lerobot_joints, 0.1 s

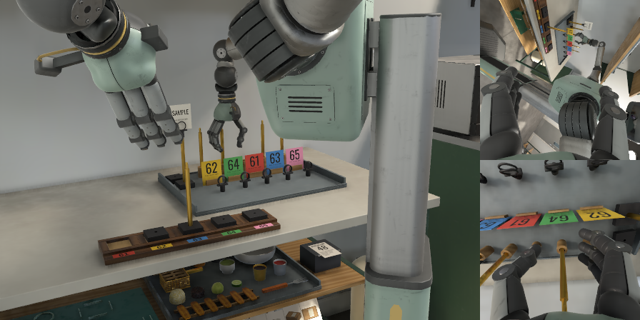R joints 100 77 -116 80 -74 5 51, 448 -599 125, 0 0 -100, 74 67 0, 60, tips 0 -40 145, 23 38 147, 0 38 146, -23 38 146. L joints 55 143 -61 129 -40 85 -132, 204 366 450, 11 -87 -47, 24 -44 87, 126, tips 0 76 145, 23 -74 147, 0 -74 147, -23 -74 147. Torso joints 850. Base. Camera -110 958 527, 30 -91 -27, -95 -31 -3
{"right_j1.pos": 99.9, "right_j2.pos": 77.1, "right_j3.pos": -116.2, "right_j4.pos": 79.8, "right_j5.pos": -74.0, "right_j6.pos": 5.0, "right_j7.pos": 50.8, "right_grip.pos": 48, "right_thumb_x.pos": 0.0, "right_thumb_y.pos": -40.2, "right_thumb_z.pos": 145.2, "right_index_x.pos": 23.0, "right_index_y.pos": 38.0, "right_index_z.pos": 146.9, "right_middle_x.pos": 0.0, "right_middle_y.pos": 37.7, "right_middle_z.pos": 146.3, "right_ring_x.pos": -23.0, "right_ring_y.pos": 38.0, "right_ring_z.pos": 146.4, "left_j1.pos": 55.4, "left_j2.pos": 142.7, "left_j3.pos": -61.4, "left_j4.pos": 129.2, "left_j5.pos": -40.2, "left_j6.pos": 84.9, "left_j7.pos": -131.8, "left_grip.pos": 100, "left_thumb_x.pos": 0.0, "left_thumb_y.pos": 75.7, "left_thumb_z.pos": 144.9, "left_index_x.pos": 23.0, "left_index_y.pos": -74.0, "left_index_z.pos": 146.6, "left_middle_x.pos": 0.0, "left_middle_y.pos": -74.0, "left_middle_z.pos": 146.6, "left_ring_x.pos": -23.0, "left_ring_y.pos": -74.0, "left_ring_z.pos": 146.6, "t1.pos": 850.3, "forward.pos": 0.0, "left.pos": 0.0, "turn_left.pos": 0.0}

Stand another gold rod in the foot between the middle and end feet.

{"right_j1.pos": 99.4, "right_j2.pos": 76.1, "right_j3.pos": -116.3, "right_j4.pos": 77.8, "right_j5.pos": -73.7, "right_j6.pos": 5.8, "right_j7.pos": 49.9, "right_grip.pos": 37, "right_thumb_x.pos": 0.0, "right_thumb_y.pos": -32.2, "right_thumb_z.pos": 145.2, "right_index_x.pos": 23.0, "right_index_y.pos": 30.0, "right_index_z.pos": 146.9, "right_middle_x.pos": 0.0, "right_middle_y.pos": 29.7, "right_middle_z.pos": 146.3, "right_ring_x.pos": -23.0, "right_ring_y.pos": 30.0, "right_ring_z.pos": 146.4, "left_j1.pos": 55.4, "left_j2.pos": 142.5, "left_j3.pos": -61.3, "left_j4.pos": 129.1, "left_j5.pos": -40.2, "left_j6.pos": 84.8, "left_j7.pos": -131.7, "left_grip.pos": 100, "left_thumb_x.pos": 0.0, "left_thumb_y.pos": 75.7, "left_thumb_z.pos": 144.9, "left_index_x.pos": 23.0, "left_index_y.pos": -74.1, "left_index_z.pos": 146.5, "left_middle_x.pos": 0.0, "left_middle_y.pos": -74.1, "left_middle_z.pos": 146.5, "left_ring_x.pos": -23.0, "left_ring_y.pos": -74.1, "left_ring_z.pos": 146.5, "t1.pos": 850.3, "forward.pos": 0.2, "left.pos": -0.1, "turn_left.pos": 0.0}
